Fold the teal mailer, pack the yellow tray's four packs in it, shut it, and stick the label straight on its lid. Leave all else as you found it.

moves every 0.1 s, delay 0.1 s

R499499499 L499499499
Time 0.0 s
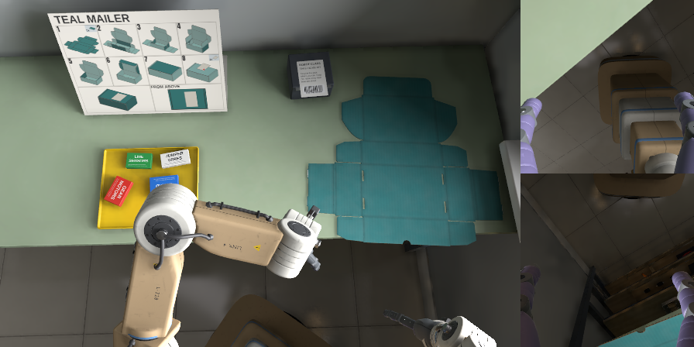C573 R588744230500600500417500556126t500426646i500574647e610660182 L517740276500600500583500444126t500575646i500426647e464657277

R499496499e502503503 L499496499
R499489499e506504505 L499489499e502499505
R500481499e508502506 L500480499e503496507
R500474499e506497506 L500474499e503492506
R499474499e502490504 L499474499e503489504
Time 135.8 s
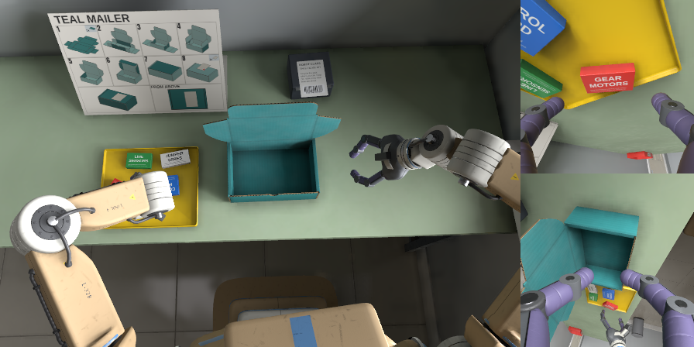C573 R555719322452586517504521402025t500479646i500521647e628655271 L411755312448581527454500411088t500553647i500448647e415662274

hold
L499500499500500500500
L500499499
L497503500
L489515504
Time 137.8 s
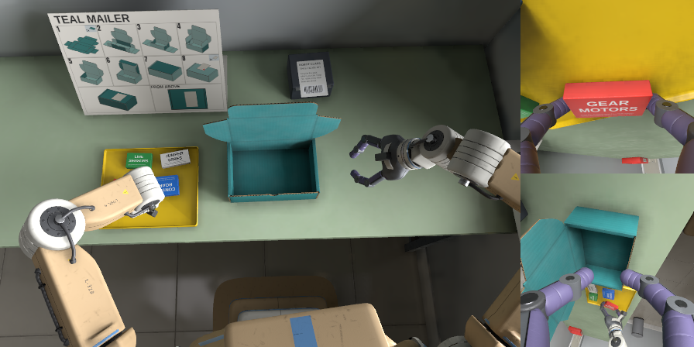C573 R555719321452586517504521402025t500479646i500521647e628655271 L401770317447581526455500411069t500544646i500458647e410675274

L503478498t500484498i500521497
L505473497
L506471496
L505474496
L503484497
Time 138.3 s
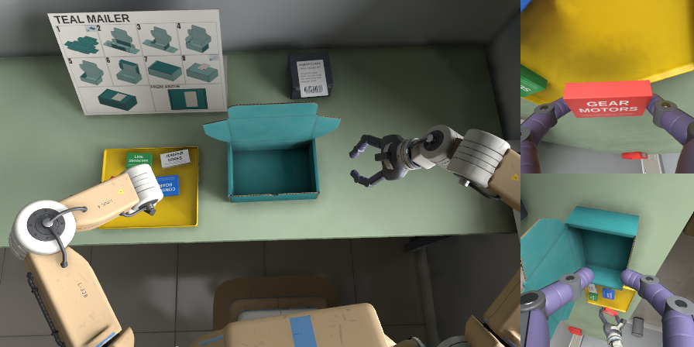C573 R554719321452586517504521402025t500479646i500521647e628655271 L403759316448581527455500411068t500544646i500459647e408668273

hold
hold
hold
L513491501493509495500
L526483504486518490500e497483493
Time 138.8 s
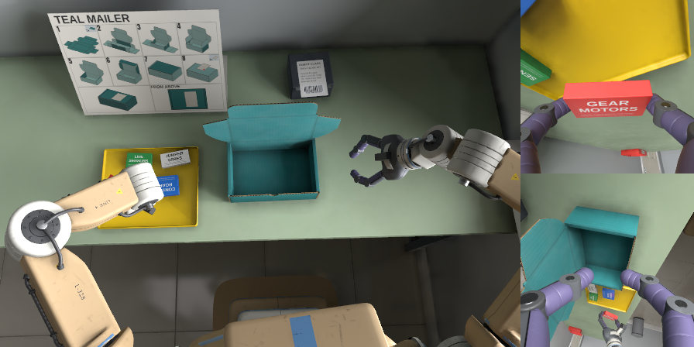C573 R554719322452586517504521402025t500479646i500521647e628655271 L403756315447581526455500411068t500544646i500459647e408666272

L533480505484523489500
L535482506485524490500
L538486506487526491500
L540491507490528493500
L542494507492529494500
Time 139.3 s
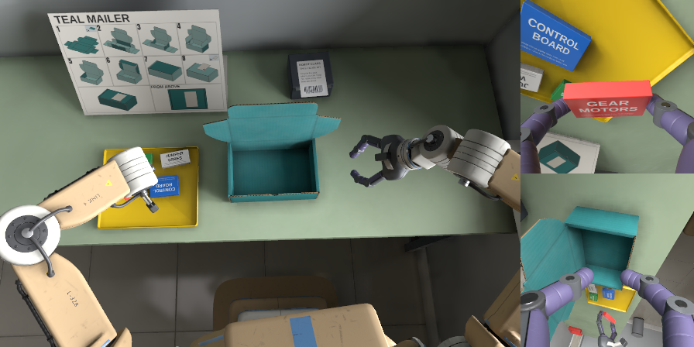C573 R554719321452586517504521402025t500479646i500521647e628655271 L420748318471594520424490436068t500544646i500459647e409659270

L544496506492530495500e519496509
L544497506493530495500e522496510
L544496507493530495500
L543497506493530495500
L544497507494530495500
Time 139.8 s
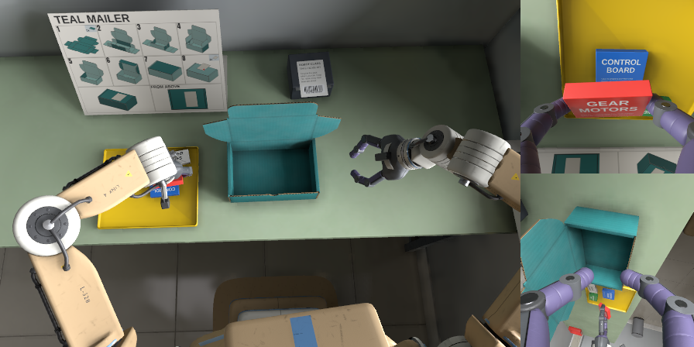C573 R555719322452586517504521402025t500479646i500521647e628655271 L441747322488598517402492480068t500544646i500459647e418656274

L544497507495530495500
L543497506496529494500
L542497504499529493500
L541498503503528492500
L540498502506527490500
